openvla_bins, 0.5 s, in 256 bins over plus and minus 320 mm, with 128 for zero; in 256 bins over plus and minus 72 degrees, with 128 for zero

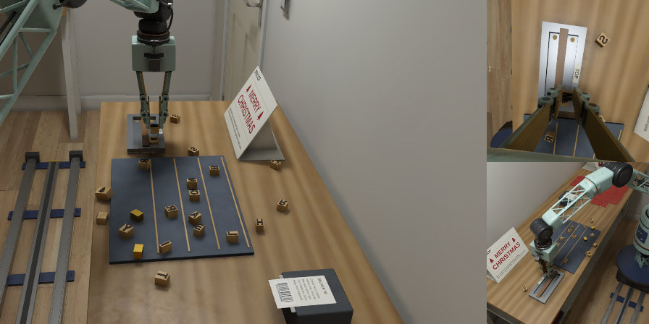R -262 -126 1644, -6 87 48, 98 -2 18, 24. Base. Camera 820, 7 -86 -51

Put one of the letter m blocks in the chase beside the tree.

127 128 130 128 128 128 21 128 128 128
